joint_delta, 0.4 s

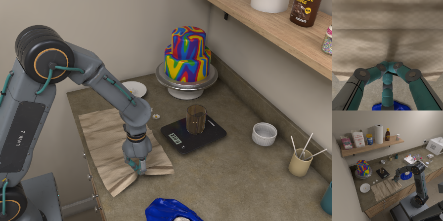R joints -10 24 122 -8 38 25, 453 73 33, 0 2 -100, 90 -44 -1, 0, tips 0 -4 148, 4 5 149, -10 6 147. Torso joints 530. Camera 253 -604 844, 32 71 -62, 92 -40 1

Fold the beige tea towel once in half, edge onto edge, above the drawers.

R489476486486546500540t500529479i466478467m532482473
